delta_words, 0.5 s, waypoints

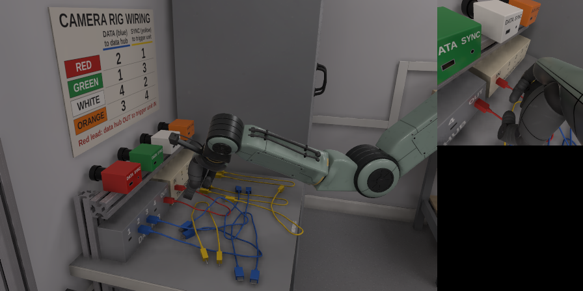R -81 443 803, -37 93 1, 8 2 100, 8, tips 22 37 129, 24 76 131, 8 53 88, -13 49 79. Camera 512, 0 36 93, 100 0 0

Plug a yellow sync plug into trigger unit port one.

R right 33 away 1 tipaway 8 ccw 34 tipright 10 close 1t499500500i500500500m500500501r500500501
